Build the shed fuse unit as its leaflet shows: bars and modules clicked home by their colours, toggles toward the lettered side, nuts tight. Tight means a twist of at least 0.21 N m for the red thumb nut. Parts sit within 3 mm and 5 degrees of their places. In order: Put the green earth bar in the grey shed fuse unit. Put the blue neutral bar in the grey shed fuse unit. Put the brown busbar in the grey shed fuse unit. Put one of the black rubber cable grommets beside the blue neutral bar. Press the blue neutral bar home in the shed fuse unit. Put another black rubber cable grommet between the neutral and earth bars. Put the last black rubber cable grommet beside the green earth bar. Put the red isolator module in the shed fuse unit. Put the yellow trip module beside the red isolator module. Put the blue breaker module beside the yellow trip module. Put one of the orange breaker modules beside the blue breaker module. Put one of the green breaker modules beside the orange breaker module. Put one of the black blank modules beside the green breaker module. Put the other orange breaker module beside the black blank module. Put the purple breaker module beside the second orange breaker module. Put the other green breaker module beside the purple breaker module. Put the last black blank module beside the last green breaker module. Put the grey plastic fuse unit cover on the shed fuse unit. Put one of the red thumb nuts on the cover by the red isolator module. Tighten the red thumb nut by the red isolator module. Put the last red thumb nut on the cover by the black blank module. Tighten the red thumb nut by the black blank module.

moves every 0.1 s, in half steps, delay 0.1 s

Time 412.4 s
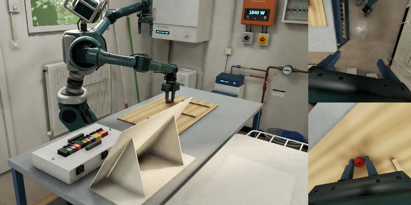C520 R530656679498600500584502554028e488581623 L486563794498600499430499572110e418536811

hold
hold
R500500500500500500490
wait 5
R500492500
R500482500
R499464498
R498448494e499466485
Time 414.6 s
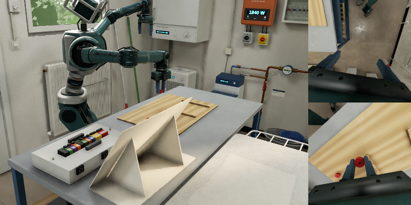C520 R511630645499600500582501557027e470568584 L486563794498600499430499571110e418536811

R449500410e429502431
R449500410501498502500e421502433
R450500412
R450502412500498500500
R450500412498498501500
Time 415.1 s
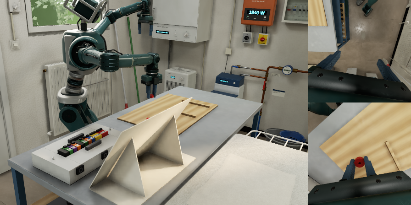C520 R498630622499600501582501558027e448570567 L486563794498600499430499571110e418535811

R452500411498498501500
R452500411
R450502412500498500500
R449500415
R448500413499498503500
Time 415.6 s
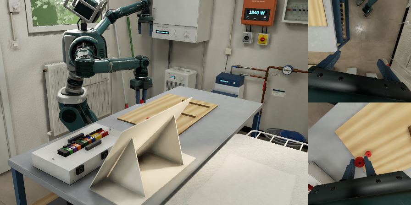C520 R485630599499600501581500559027e423575559 L486563794498600499430499571110e418535811

R450500412499498503500e408522494
R451500410e410524500
R452500411500498500500
R452500411
R452500411498498501500
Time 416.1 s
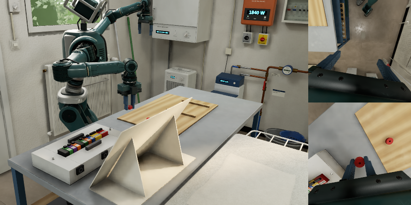C520 R472630576498600501579501561027e400579559 L486563794498600499430499571110e418535811

R451500410e435512514
R451498410500498500500e444514515
R452496413500498500500e450510515
R455498421e462504512
R461500431498498501500e470502511
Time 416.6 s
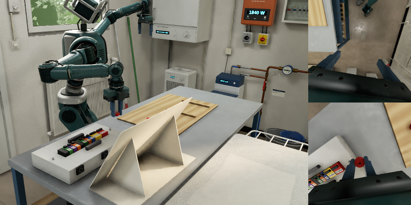C520 R459630553498600501579501562027e386582563 L486563794498600499430499572110e418536811

R473502450
R482502470
R491502488
hold
hold
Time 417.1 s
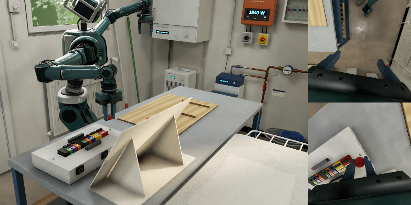C520 R455630546498600500578502562027e383582564 L486563794498600499430499571110e418535811

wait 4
R502504499
R502510499
R502518499
R502524499
R502528499
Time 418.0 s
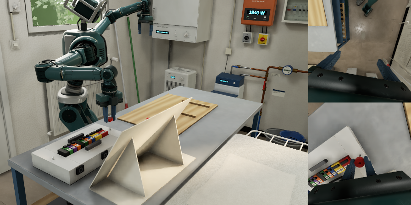C520 R456633546498600500578501562027e383582564 L486563794498600499430499572110e418535811

R502528499
R502522499
R500514500
R500506500e500508500
hold
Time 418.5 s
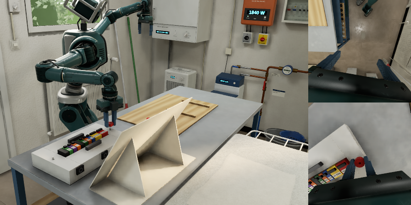C520 R456638546498600500578502562027e383582564 L486563794498600499430499571110e418536811

hold
hold
hold
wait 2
R500504500
R499508498
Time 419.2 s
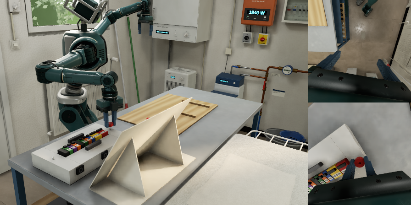C520 R456639546498600500578501562027e383583564 L486563794498600499430499572110e418536811

R499508498
R499508498
R500508500
R500508500
R500506500
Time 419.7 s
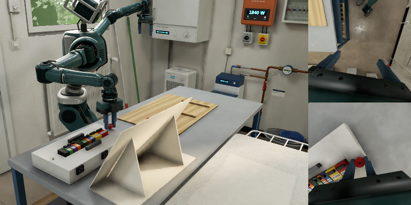C520 R456641545498600500578502562027e383583564 L486563794498600499430499572110e418536811

R500504500
hold
R500502500
hold
hold
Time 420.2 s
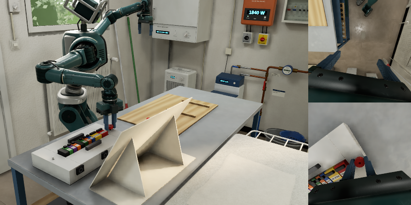C520 R456641545498600500578502562027e383583564 L486563794498600499430499571110e418536811

hold
hold
R500504500
hold
R500504500
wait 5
R502504499500514500504
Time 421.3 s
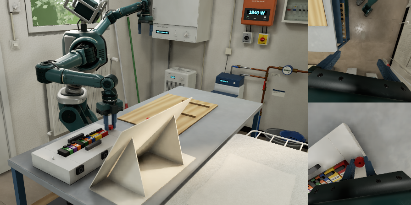C520 R456642545498600500578502562027e384583564 L486563794498600499430499572110e418536811

R502506499500532500500e501506502
R502506499500552500500e499510503
R502506499500564500500e498508501
R500506500499570498500e498508501
R502506499499572498500e499508503
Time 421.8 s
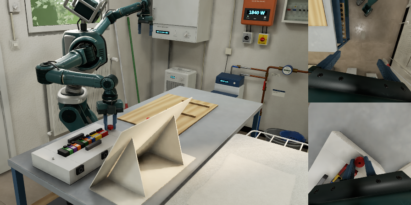C520 R455642546498600501598502522027e384584564 L486564794498600499430499571110e418536811

R502506499500574500500e499506503
R502504499500576500500e501508502
R502504499500574500500e498508501
R502504499499572498500e498506501
R502504499499572498500e498506501
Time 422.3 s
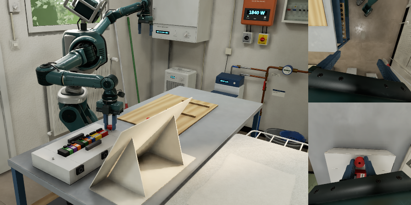C520 R455642547499600501591502458027e384586564 L486563794498600499430499571110e418536811

R502504499499570498500e499508503
R502504499500560500500e499508503
R502504499500544500500
R502504499499526498500
hold
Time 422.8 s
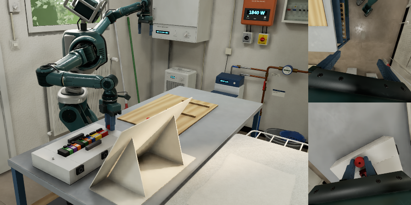C520 R455642547500600502563501422027e384587564 L486563794498600499430499571110e418535811

R502504499500502500500
hold
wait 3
R502504499500520500500
R502504499500542500500
R502504499500568500500e501510502
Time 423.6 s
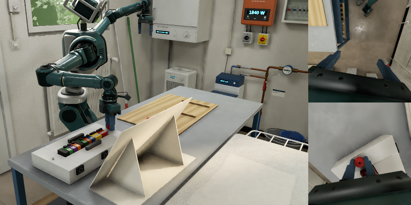C520 R455642548500600502555501416027e384587564 L486563794498600499430499571110e418535811

R502504499500586500500e501516502
R502504499500594500500e501514502
R502504499500596500500e501512502
R502504499499598498500e501510502
R502504499497600499500e501512502
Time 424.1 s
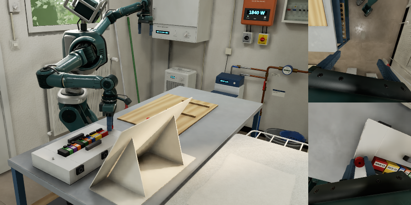C520 R456642548501600501481501402027e384590565 L486563794498600499430499572110e418536811

R502504499500598500500e501514504
R502504499500600500500e501514504
R502504499500598500500e501512504
R502504499500594500500e501514504
R502504499500580500500e501512502
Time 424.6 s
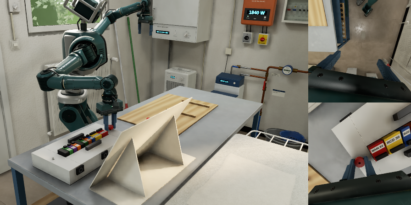C520 R457642548501600500413501451027e384593566 L486563794498600499430499572110e418535811

R502504499500560500500e501510502
R502504499500532500500
R502504499500512500500
hold
hold
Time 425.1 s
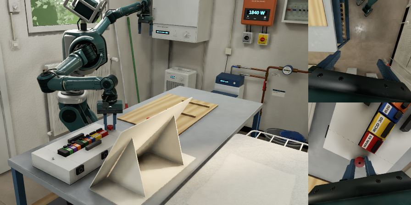C520 R458642548501600499401501485027e384594566 L486563794498600499430499571110e418535811

hold
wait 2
R502504499500518500500
R502504499500538500500
R501504497498560501500e501512502
R501504497498578501500e500502500
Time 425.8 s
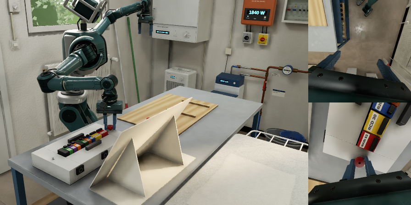C520 R458642547501600499400501509027e384595566 L486563794498600499430499571110e418536811

R501504497500586500500e497490499
R501504497500588500500e497494499
R501504497500588500500e501506502
R501504497500590500500e501514504
R501504497498588501500e501514504
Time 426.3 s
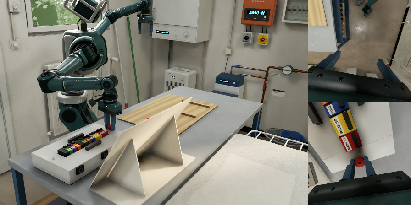C520 R458642546499600499435501576027e385595566 L486563794498600499430499572110e418535811

R501504497498586501500e501514504
R501504497500570500500e501512504
R502504499499552498500e499510503
R502504499499530498500
hold
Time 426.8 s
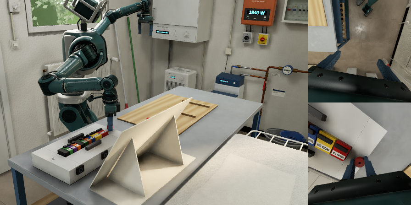C520 R457642545499600499484501599027e385598567 L486563794498600499430499572110e418536811

hold
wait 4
R500504500500500500515
R500504500500500500511
hold
hold
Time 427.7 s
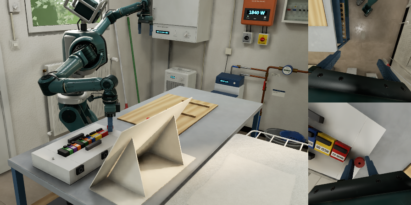C520 R457643545499600499485501599038e385598567 L486563794498600499430499571110e418536811

R500498500500488500500
R501500497500468500500
R501500497500440500500e499490498
R500500500500412500500e499490498
R501500502500394500500e497486497
